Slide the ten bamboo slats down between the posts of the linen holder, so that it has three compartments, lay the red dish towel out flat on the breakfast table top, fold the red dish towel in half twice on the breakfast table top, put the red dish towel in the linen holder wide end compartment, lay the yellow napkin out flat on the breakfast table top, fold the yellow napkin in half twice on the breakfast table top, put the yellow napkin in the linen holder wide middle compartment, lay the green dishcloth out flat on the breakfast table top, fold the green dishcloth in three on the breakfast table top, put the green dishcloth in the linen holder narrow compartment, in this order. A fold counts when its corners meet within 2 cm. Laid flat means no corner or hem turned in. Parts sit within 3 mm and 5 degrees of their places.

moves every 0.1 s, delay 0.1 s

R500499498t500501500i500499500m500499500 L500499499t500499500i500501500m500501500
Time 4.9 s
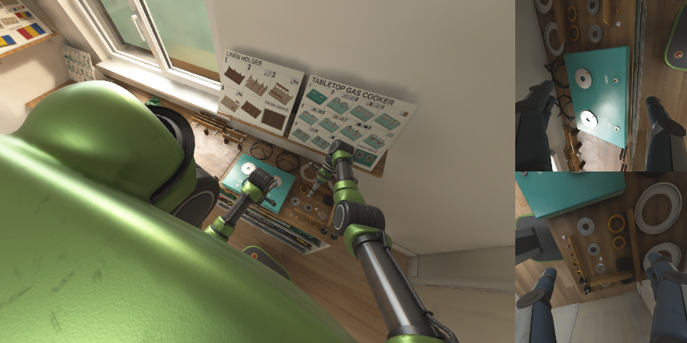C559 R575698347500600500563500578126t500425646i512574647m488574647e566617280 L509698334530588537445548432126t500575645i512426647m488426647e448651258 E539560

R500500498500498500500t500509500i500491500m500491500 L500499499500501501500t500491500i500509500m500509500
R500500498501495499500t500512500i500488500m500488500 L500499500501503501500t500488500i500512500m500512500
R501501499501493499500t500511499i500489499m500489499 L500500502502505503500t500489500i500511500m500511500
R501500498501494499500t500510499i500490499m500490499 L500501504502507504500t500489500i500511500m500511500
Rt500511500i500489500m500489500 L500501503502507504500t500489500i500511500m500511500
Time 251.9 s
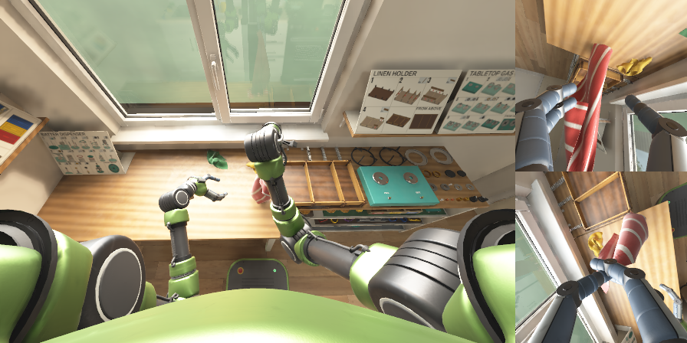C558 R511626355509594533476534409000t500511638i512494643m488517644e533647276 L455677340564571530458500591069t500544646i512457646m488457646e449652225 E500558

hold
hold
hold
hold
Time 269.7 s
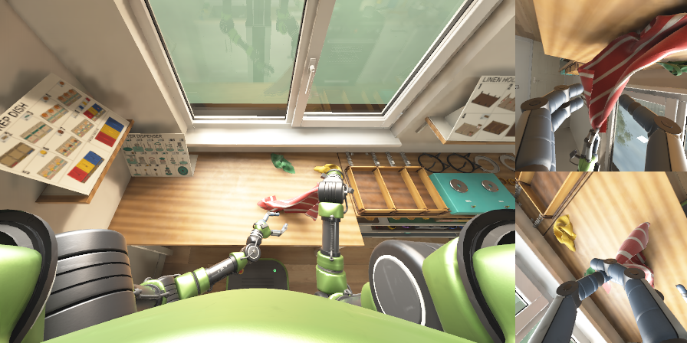C558 R578674342518594529452534419000t500511638i512494643m488517644e552653229 L528717313582534545452500588050t500534645i512467647m488467646e427653236 E500558

hold
hold
L505502501500503501500t500495500i500505500m500505500
L511505503499505502500
L516507504498507503500t500499500i500501500m500501500
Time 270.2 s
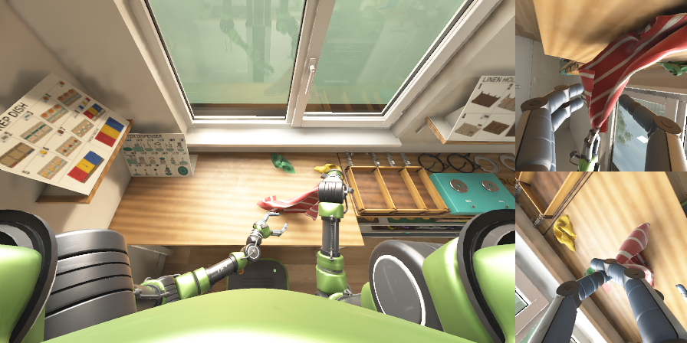C558 R578674342518594529452534419000t500511638i512494643m488517644e552653229 L528717313582534545452500588050t500534645i512467647m488467646e427653236 E500558

L519508505497509504500t500494499i500505499m500505499
L521509506497511504500t500500501i500501500m500500501
L524508508497513505500t500494499i500505499m500505499
L526509508498514505500t500501500i500500501m500500501
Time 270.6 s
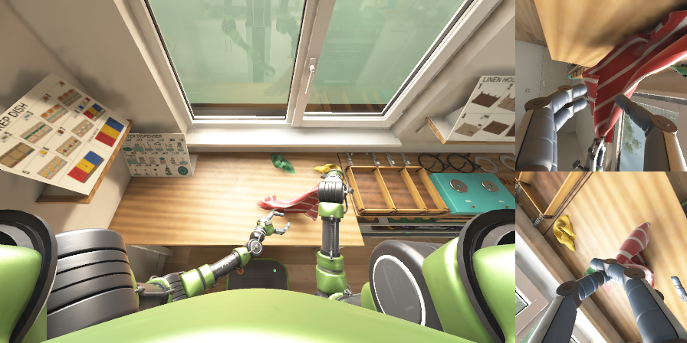C558 R578674342518594529452534419000t500511638i512494643m488517644e552653229 L534720315585538537460501592039t500528645i512472646m488472646e432653238 E500558

L528507509498516505500t500501500
L529508509498518506500
L529507510498519506500
L527505512498520506500
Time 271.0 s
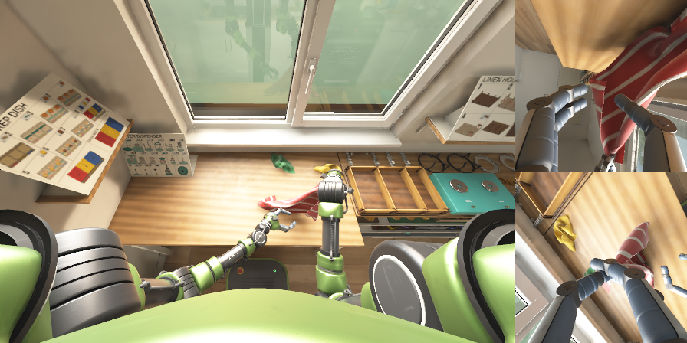C558 R578674342518594529452534419000t500511638i512494643m488517644e552653229 L542723317588544521476502597039t500528645i512472647m488472647e440654242 E500558

L524502513498521505500
L520499515499522505500
L516496515500522504500
L512494515501521503500
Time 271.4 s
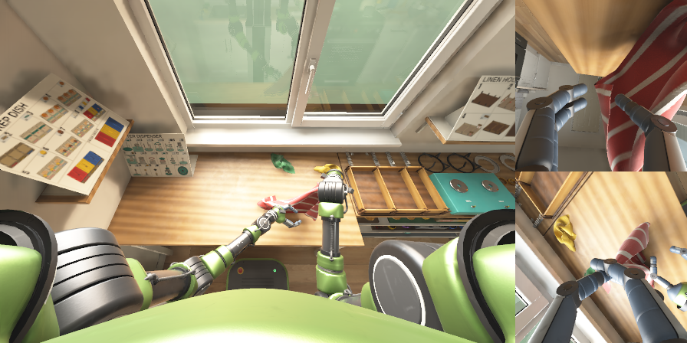C558 R577674342518594529452534419000t500511638i512494643m488517644e552653229 L551724321587549500498503600040t500529645i512472647m488472647e448654250 E500558

L509492515501519502500
L504491515502517502500
L501491514502516502500
L499491513502514501500
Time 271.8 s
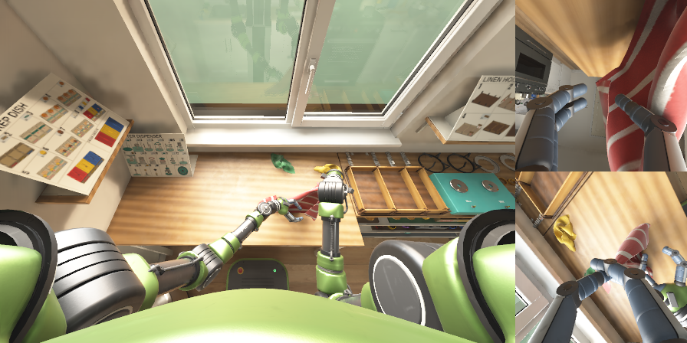C558 R577674341518594529452534419000t500511638i512494643m488517644e552653229 L554722325584551482520502598040t500529645i512472647m488472647e455653259 E500558

L498491511501513501500
L497491510501511501500
L496491508501510500500
hold
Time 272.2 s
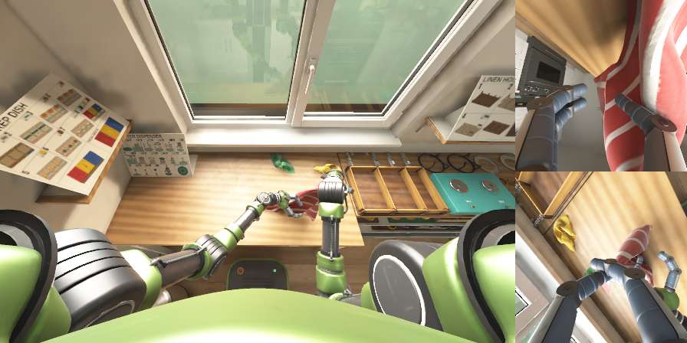C558 R577674341518594529452534419000t500511638i512494643m488517644e552653228 L554720329580553471534501594040t500529645i512472647m488472647e458651266 E500558

L498496502
hold
hold
hold
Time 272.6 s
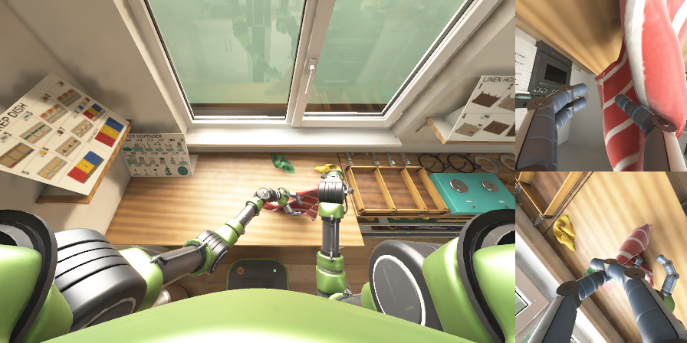C558 R577674341518594529452534419000t500511638i512494643m488517644e552653228 L553718330578553467539500592040t500529645i512472647m488472647e459650269 E500558

hold
hold
hold
hold
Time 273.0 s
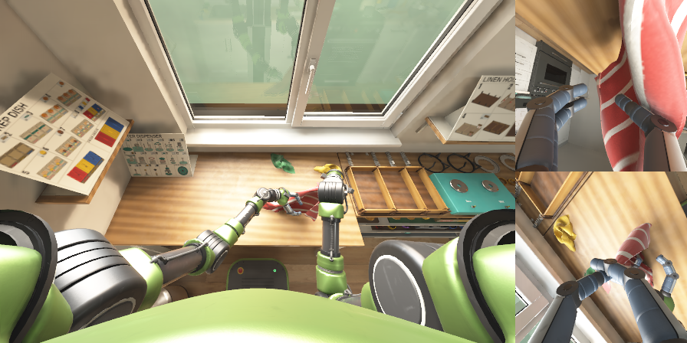C558 R577674341518594529452534419000t500511638i512494643m488517644e552653228 L553718331578553467539500592040t500529645i512472647m488472647e459650269 E500558

L503501497
L507504495
L512507492
L516509491
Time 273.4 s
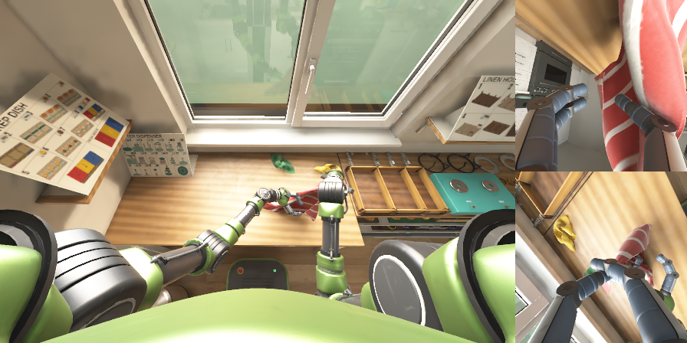C558 R577674341518594529452534419000t500511638i512494643m488517644e552653228 L554719330578553467539500592040t500529645i512472647m488472647e460650269 E500558

L519510490
L520511490
L520511490
L519511489
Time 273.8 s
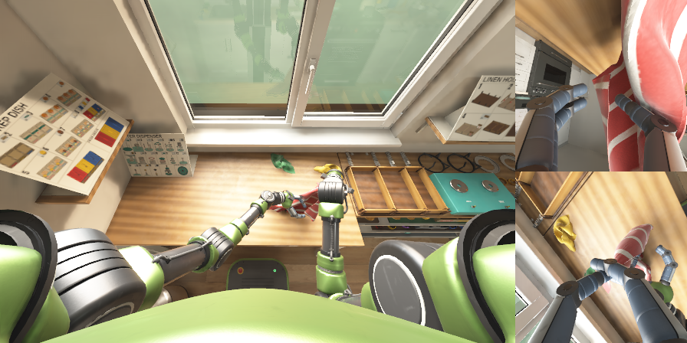C558 R577674341518594529452534419000t500511638i512494643m488517644e552653228 L560722328578553467539500592040t500529645i512472647m488472647e463648271 E500558

L516509490
L512507492
L507504495
hold
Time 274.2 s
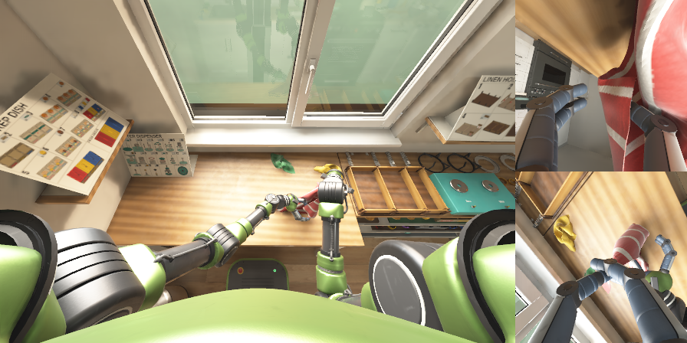C558 R577674341518594529452534419000t500511638i512494643m488517644e552653228 L565725325578553467539500592040t500529645i512472647m488472647e468647273 E500558

hold
hold
hold
hold
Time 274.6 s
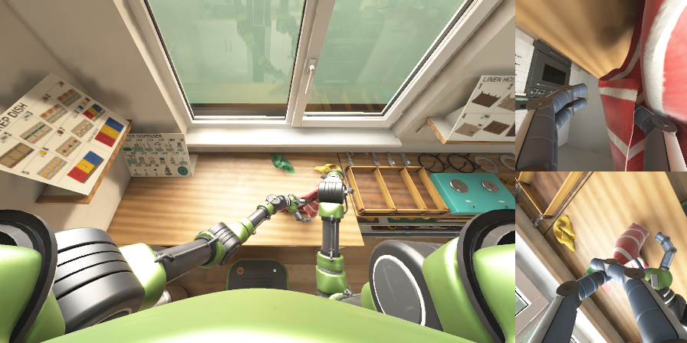C558 R577674341518594529452534419000t500511638i512494643m488517644e552653228 L566726324578553467539500592040t500529645i512472647m488472647e469646274 E500558

hold
hold
L499498498
hold
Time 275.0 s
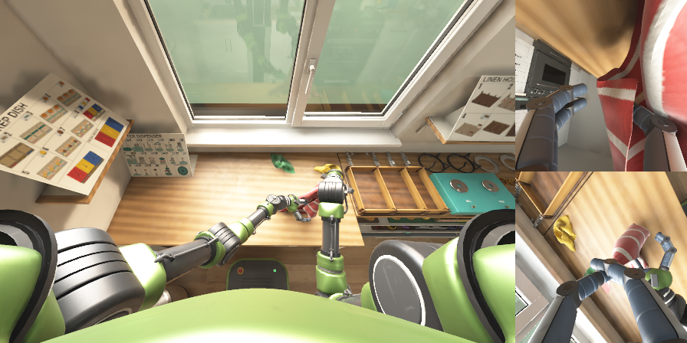C558 R577674341518594529452534419000t500511638i512494643m488517644e552653228 L566726324578553467539500592040t500529645i512472647m488472647e469646274 E500558

hold
L499499499
hold
hold
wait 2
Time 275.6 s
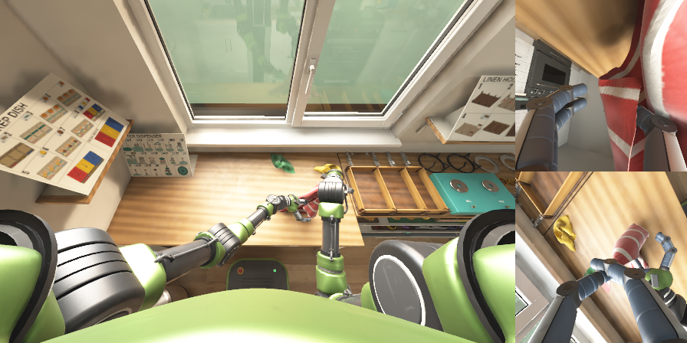C558 R577674341518594529452534419000t500511638i512494643m488517644e552653228 L566726324578553467539500592040t500529645i512472647m488472647e468646274 E500558

hold
hold
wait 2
L499500500t500495500i500507499m500507499
L498501502t500491500i500509499m500509499
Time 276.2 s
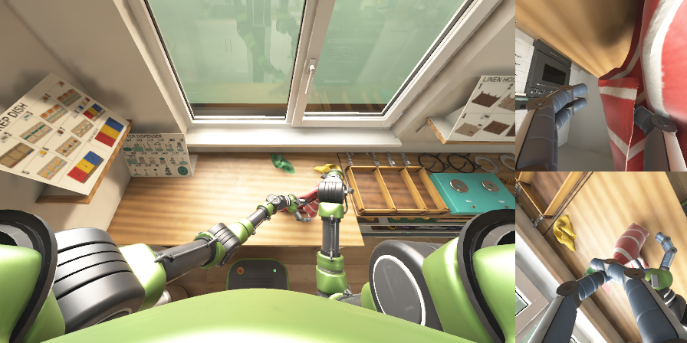C558 R577674341518594529452534419000t500511638i512494643m488517644e552653228 L566726324578553467539500592039t500529645i512472647m488472647e468646274 E500558

L496502504t500492498i500507498m500507498
L494503505t500498500i500502500m500503500
L494504505t500496501i500504501m500504501
L495503504t500498501i500503501m500503501
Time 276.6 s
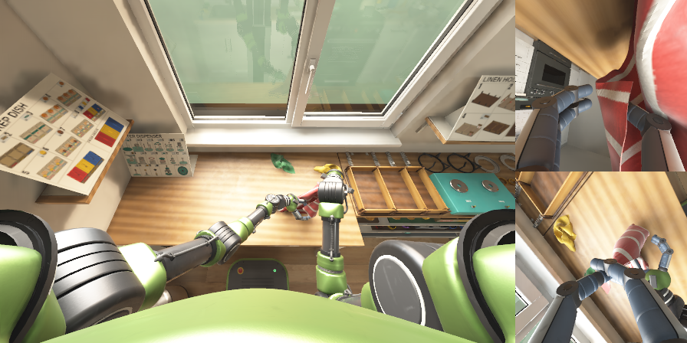C558 R577674341518594529452534419000t500511638i512494643m488517644e552653228 L565726325578553467539500592024t500521644i512480646m488480646e469646275 E500558

L497502502t500496500i500504500m500504500
Lt500489496i500509497m500509497
Lt500499500i500501500m500501500
Li500499501
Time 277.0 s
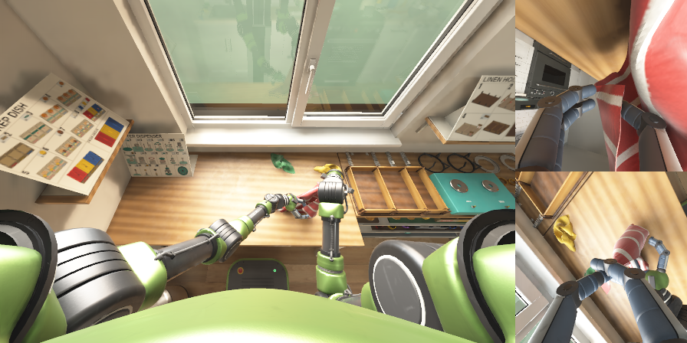C558 R577674341518594529452534419000t500511638i512494643m488517644e552653228 L564728326578553467539500592010t500513644i512486645m488487645e470645276 E500558

Lt500504502
hold
hold
hold
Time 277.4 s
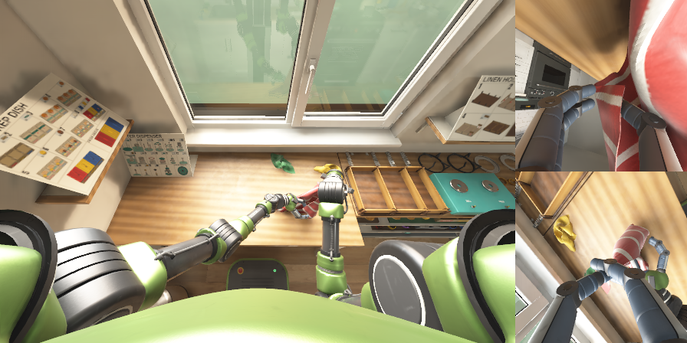C558 R577674341518594529452534419000t500511638i512494643m488517644e552653228 L564728326578553467539500592016t500517646i512484647m488484647e470645277 E500558

hold
hold
hold
hold
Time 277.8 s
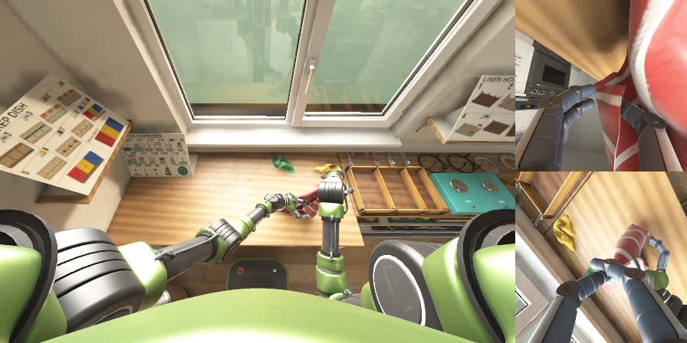C558 R577674341518594529452534419000t500511638i512494643m488517644e552653228 L564728326578553467539500592016t500517646i512484647m488484647e470645277 E500558

hold
Lt500499500i500502500m500501500
Lt500495500i500506500m500505500
Lt500495500
Lt500495500i500506500m500505500
Lt500495500i500506500m500505500
Lt500495500i500506500m500505500
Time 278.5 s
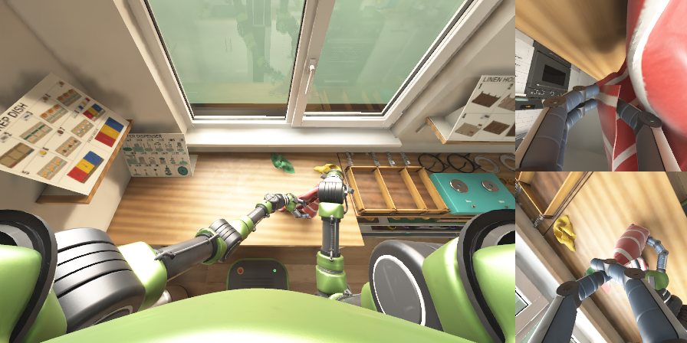C558 R577674341518594529452534419000t500511638i512494643m488517644e552653228 L564728326578553467539500592006t500512646i512489647m488489647e470645277 E500558

Lt500495500i500506500m500505500
Lt500495500i500506500m500506500
Lt500494500i500506499m500506500
Lt500495499m500507499
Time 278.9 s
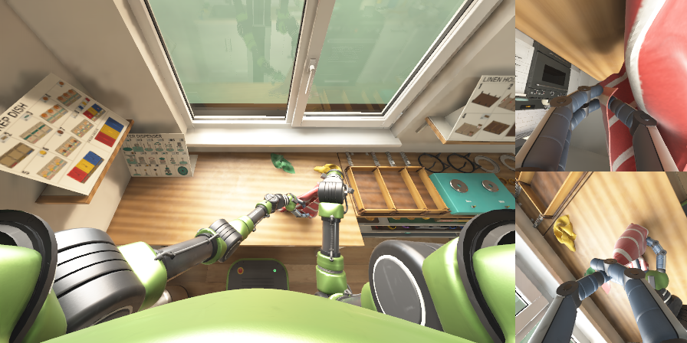C558 R577674341518594529452534419000t500511638i512494643m488517644e552653228 L564728326578553467539500592000t500508646i512494648m488493647e470645277 E500558

Lt500485493i500514494m500512495
Lt500474485i500523488m500521489
Lt500467478i500529483m500526484
hold
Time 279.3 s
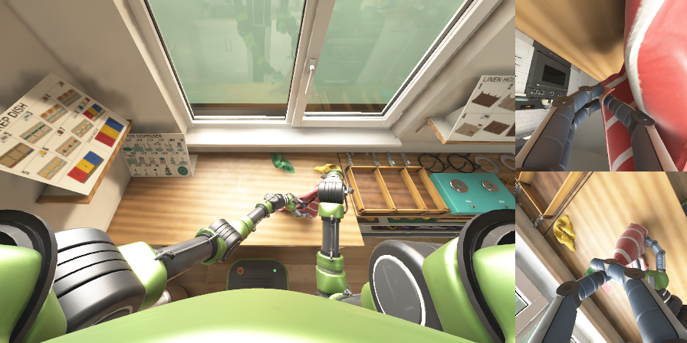C558 R577674341518594529452534419000t500511638i512494643m488517644e552653228 L564728326578553467539500592000t500506647i512496648m488496648e470645277 E500558

Lt500469479
Li500527484m500524486
hold
L498498500502500500500
L494494501507498499500
L489488503512496498500
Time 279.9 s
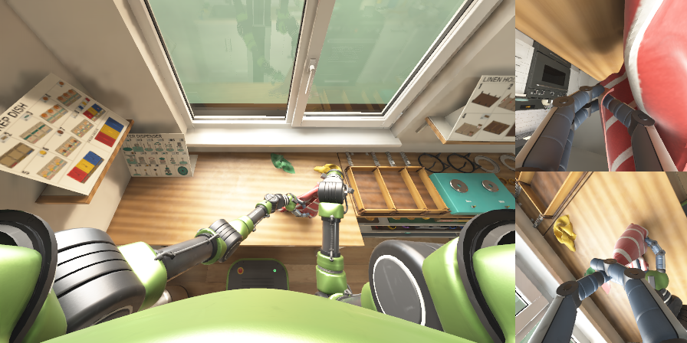C558 R577674341518594529452534419000t500511638i512494643m488517644e552653228 L564727327578553467539499592000t500506646i512496648m488496647e470645276 E500558

L484483503516494497500
L482480504517493498500
L480478504517492499500
L479478505516492500500
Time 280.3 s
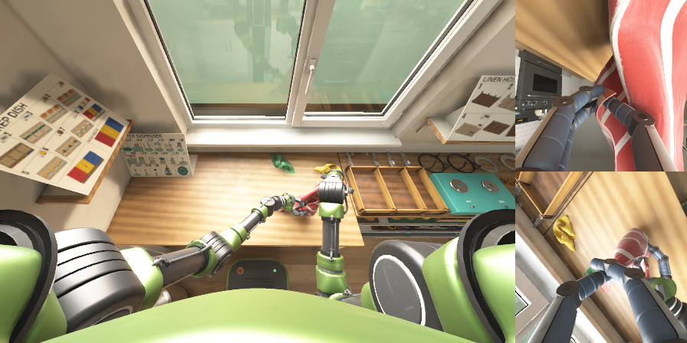C558 R577674341517594529452534419000t500511638i512494643m488517644e552653228 L560723329581556481533484593000t500506646i512496648m488496647e462650267 E500558

L479476506515491501500
L479474507515490501500
R498498500 L477472508515489502500
R495496501 L475472508514489503500
